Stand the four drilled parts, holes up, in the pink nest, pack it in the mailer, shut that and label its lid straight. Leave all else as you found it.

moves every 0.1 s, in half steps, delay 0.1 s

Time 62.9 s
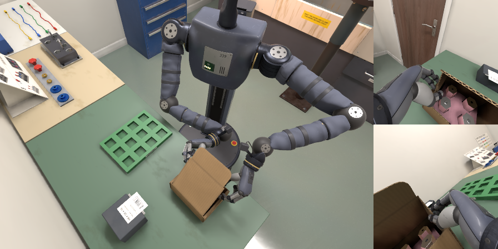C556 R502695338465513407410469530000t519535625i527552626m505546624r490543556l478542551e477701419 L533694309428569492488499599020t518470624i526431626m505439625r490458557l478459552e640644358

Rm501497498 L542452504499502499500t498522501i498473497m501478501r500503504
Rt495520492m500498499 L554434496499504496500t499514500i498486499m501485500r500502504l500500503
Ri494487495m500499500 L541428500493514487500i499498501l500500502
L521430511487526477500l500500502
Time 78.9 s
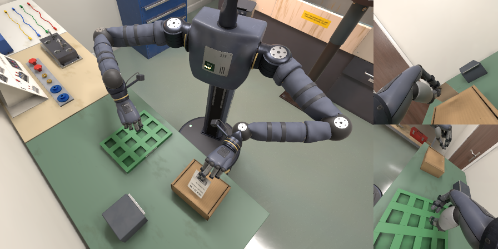C556 R444687378495600507553508415016t515531624i524562626m506562625r490541567l479539560e404643468 L513680317455573449547568556000t515461624i523451625m506450625r490457557l478458551e626647349

Lm503507497
R515502484 L499508501
R540504455 L498522504t502481492m500508495
R559506434500498500500 L501532504500500503500
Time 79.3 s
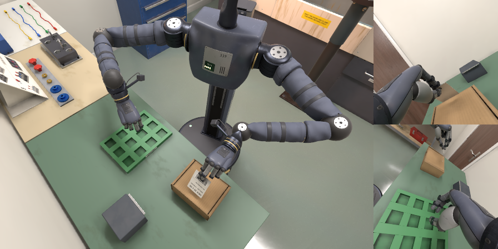C556 R445687378495600507553508415016t515531624i524562626m506562625r490541567l479539560e404644466 L513680317455573449547568556000t516461624i524451625m506450625r490457556l478458551e626648349

R566506427 L508534506498502504500
R566506427e522502409 L512532510496502504500
R566504430 L512528516496500504500
R565506432 L512528516496500504500
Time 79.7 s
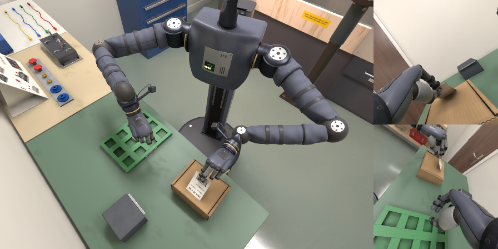C556 R459689362495600507553509416016t515531624i524562626m506562625r490541567l479539560e407646447 L514688319453571448546570554000t516461624i524451625m507450624r490457556l478458551e627652351

R565506432 L511528515496500504500
R563506430500498500500 L511528512
R563506430 L508526509
R565506432 L505520506
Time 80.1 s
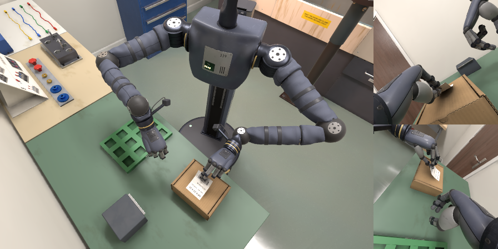C556 R473690347495600507554509416016t515531624i524562626m506562625r490541567l479539560e416647428 L517694322452569446544573553000t516461624i524451625m507450624r490457556l478458551e629657353

R565506432497500500500e558498427
R563506430e562496432 Lt501481492i498509496m498509495
R563506430e568498435
R563508436
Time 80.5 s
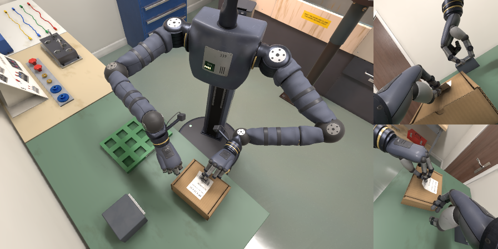C556 R488692331495600507554509416016t515531624i524562626m506562625r490541567l479539560e429647411 L517696323452569446544573553000t515460624i524451625m506450624r490457556l478458551e629658354

R559510446
R553512454 Li496508497m501508496
R548514458
R538516467
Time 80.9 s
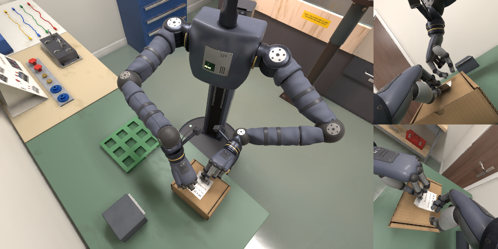C556 R501694319495600507554509416016t515531624i524562626m506562625r490541567l479539560e444648400 L517696323452569446544573553000t515460624i525451625m505450625r490457556l478458551e629658353

R520520484 Li497510496m499509495
R506522497
R499522501
R500516500
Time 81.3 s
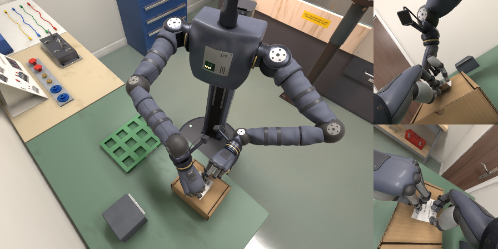C556 R506698314495600507554508416016t515531624i524562626m506562625r490541567l479539560e450650397 L517696323452569446544573553000t515460624i525451625m507450625r490457556l478458551e629658354

hold
hold
hold
Ri500503501
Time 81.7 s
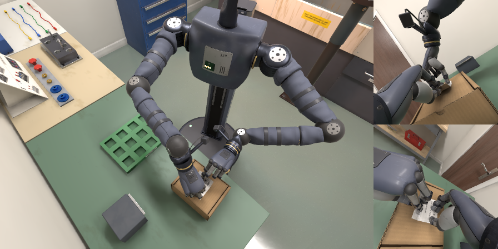C556 R507699314496600506554507416014t515531624i523560625m506562625r490541567l479539560e451650397 L517696323452569446544573553000t515460624i525451625m507450625r490457556l478458551e629658353

Lt500490497i498504499m499505498
R497512503i501504501 L500498500501500499500t501500500i500499500m500501500
R497514503 L499496499503500497500t500502500m500498500
Ri501505501 Lt500502500i500497501m500497500
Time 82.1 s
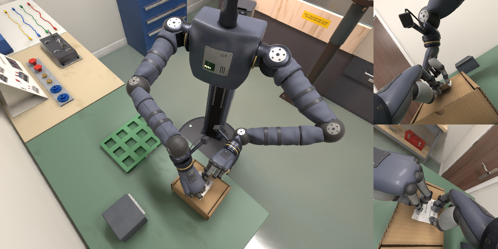C556 R507699314496600506554507416014t515532624i523560625m506562625r490541567l479539560e451651397 L517696323452569446544572553000t515461624i525451625m507450625r490457556l478458551e629658353

Ri501505502m500501501 Lt500503499i501494501m500495499
Ri501505502 Lt500507499i501487500m500491500r500501502l500501501
Ri501506502 Lt500513500i501484500m500488501r500500504l501503503
L500498500t500514500i500487499m500490501r500501504l500501504
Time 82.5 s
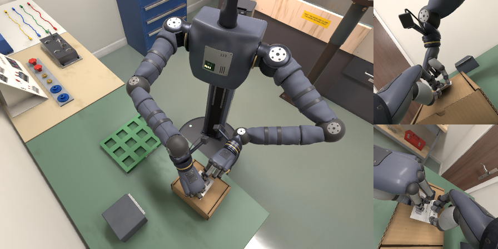C556 R507699314496600505554507416014t515532624i523560625m506562625r490541567l479539560e451651397 L517696323452570447545572554005t515466624i525447627m507445624r490457556l478459551e629657353

Lt500512500i499493499r500503504l501501503
Ri501507502 Lr500503504l501500506
Lt501506500i499500500r500501504
Ri501508502 Lr500499504
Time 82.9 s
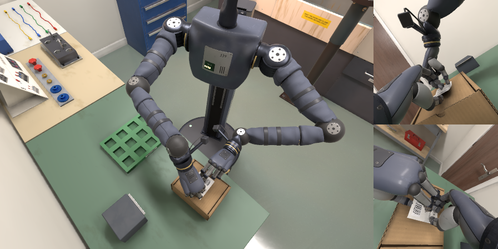C556 R507699314496600505554507416014t515532624i523560625m506562625r490541567l479539560e450651397 L517696322452570446545572553028t515478624i524435625m507435625r490460562l478461556e628657353

Rm500502501 L503500503t501503500r500500502
Ri502508502 Lt500496501r500500502
Ri502508502 L506502503t499492501
L511500512t499491501e508494503
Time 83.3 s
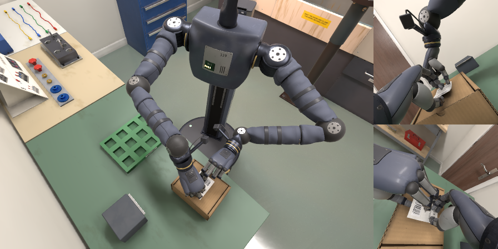C556 R507699314496600505554507416015t515532624i523561625m506563625r490541567l479539560e450651397 L517695323452570447545572553031t516481624i524434625m507435625r490460565l479461559e629657353

L510498510e507492502
Ri502509502 Lt500497500
Rm500501501
L500502497
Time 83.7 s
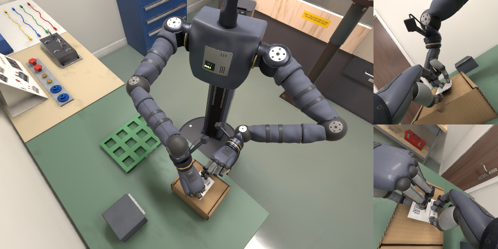C556 R506699314496600505554507416015t515532624i524561625m506563625r490541567l479539560e450651397 L519695325452570447545572554023t515472625i524434625m507435625r490460566l479461559e630656354

R499514501
hold
Ri501509502
Rm500500501 L502502496
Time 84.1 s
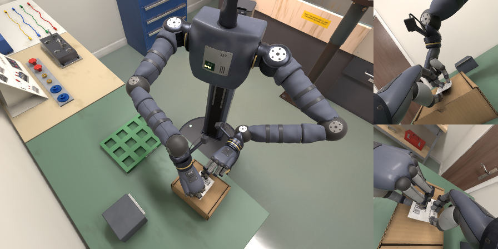C556 R506699314496600505554507416015t515532624i524562625m506563625r490541567l479539560e450651397 L519695325452570447545572554022t515472625i524434625m507435625r490460566l479461559e630656354

hold
Ri502509502
Ri502509502
Rm501500501
L501502501
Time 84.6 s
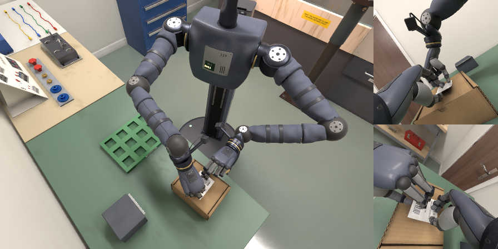C556 R506699314496600505554507416015t515532624i524562625m506562625r490541567l479539560e450651397 L519695325452570447545572554022t515472625i524434625m507435625r490460566l479461559e630656354

L512498513
Rm500501501 L526492519501500499500
L539484510
Ri501509502 L551478491501500499500
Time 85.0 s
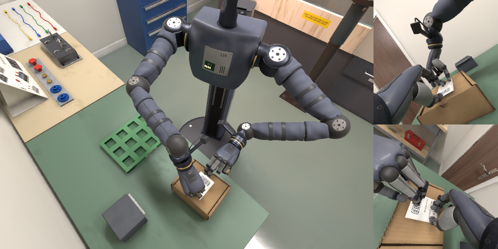C556 R506699314496600505554507416015t515532624i524562626m507562626r490541567l479539560e450651397 L522694327453570447545571554022t515472625i524434625m507435625r490460566l479461559e633656356

L563470468
R500514503 L571466447
R504510507m500501500 L576470432
R509508513 L576474424
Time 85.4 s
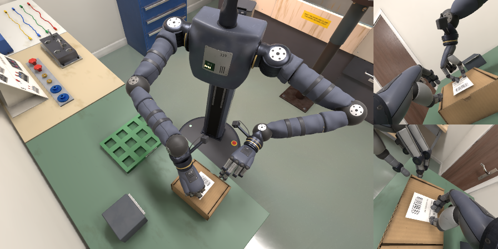C556 R506699314496600505554507416016t515532624i524563626m507562626r490541567l479539560e450651397 L536688322453571447546571554022t515472625i524434625m507435625r490460566l479461559e646648365

R515510519i501507501e493498504 L577476421
R519510523e493498504 L578476422
R517510525i501503500m500499500e494500503 L578474422
R519512526 L568478432
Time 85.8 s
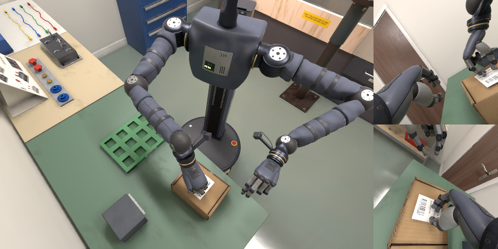C556 R509699318496600505554507416019t515532624i523568626m507563626r490541567l479539560e449650398 L555682303453571447546570554022t515472625i524434625m507435625r490460566l479461559e656641375

R519512523i501500500 L538490462
R519510523i501498500
R517510525i501498500 L500500500
R515510525i501498500
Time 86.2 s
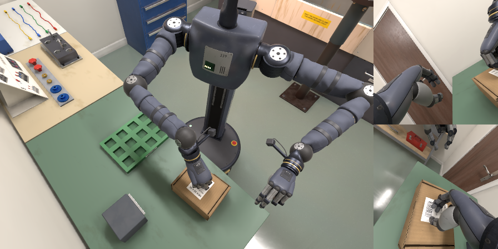C556 R514699322496600505554507416017t515531624i524566626m507562626r490541567l479539560e448650398 L562680296453571447546571554022t515472625i524434625m507435625r490460566l479461559e658639378

R512510519i500498500
R509510513
Ri500499500m500501500
hold
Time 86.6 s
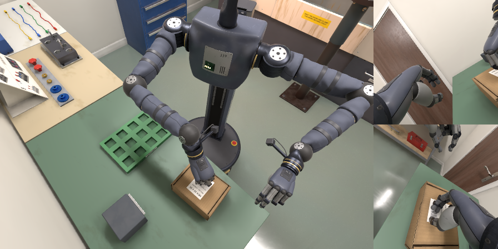C556 R516700325496600505554507416015t515531624i524563625m507561625r490541567l479539560e447651399 L562680296453571447546571554022t515472625i524434625m507435625r490460566l479461559e658639379

hold
hold
Rm499502500
L499498501
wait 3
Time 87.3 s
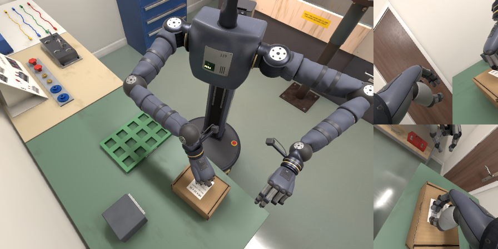C556 R516700325496600506554507416016t515532624i524562625m506563625r490541567l479539560e447651399 L562679297453571447546571554022t515472625i524434625m507435625r490460566l479461559e658639379

R490474515t500493500i500507500m501507500 L503498497t500505500i500495500m500494500
R476444530t500485500i501517500m501518500 L507494493t500514500i500486500m500486500
R456438549t500481500i500520500m501518500e444466530 L507492493t500516500i500485500m500485500
R441454569i500513500m500512500e426470547 L506492495
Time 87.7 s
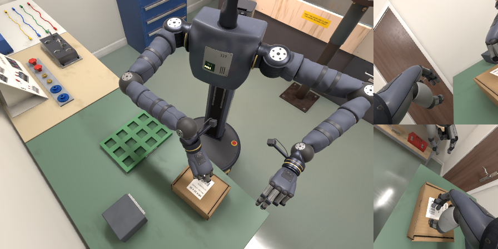C556 R513692330495600506554508416037t515522624i524573626m506575625r490541567l479539560e444648400 L563679295453571447546571554039t515480625i524426626m507425625r490460566l479461559e658639379

R433462578i499505500e423480558 L506492495
R433464578e428488564 L507492493
R433462575e431482570 L509492492
R435464577503498500500 L510496493
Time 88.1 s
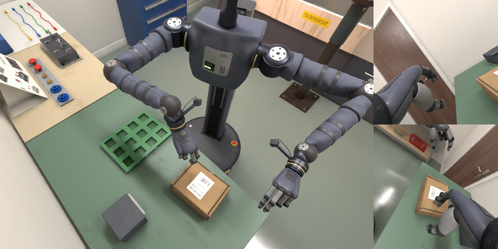C556 R499683346496600506554507416055t515512624i524582626m506582625r490541567l479539560e427643412 L564677294453571447546571554055t515488625i524419625m507419625r490460566l479461559e658639380

R433464578 L510494493
R438466571 L507492493
R460480545
hold
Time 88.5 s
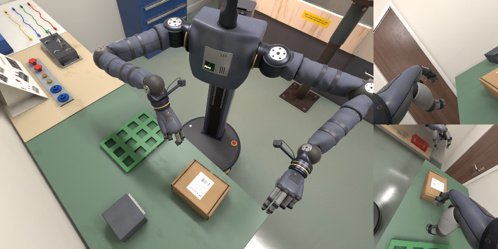C556 R485676362495600506555507417055t515512624i524582626m506582625r490541567l479539560e415640429 L566675292453571447546571554055t515488625i524419625m507419625r490460566l479461559e659638380

R500500500
L503502497
hold
hold
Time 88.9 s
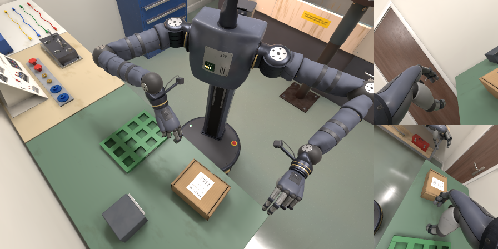C556 R485676362495600507555508417055t515512624i524582626m506582625r490541567l479539560e413640431 L566676292453571447546571554055t515488625i524419625m507419625r490460566l479461559e659638380

hold
hold
hold
hold
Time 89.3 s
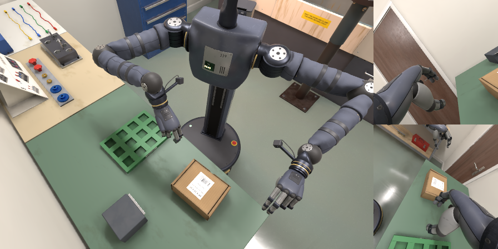C556 R484676362495600507555508417055t515512624i524582626m506582625r490541567l479539560e413640431 L566676292453571447546571554055t515488625i524419625m507419625r490460566l479461559e659638380

hold
hold
hold
hold
hold
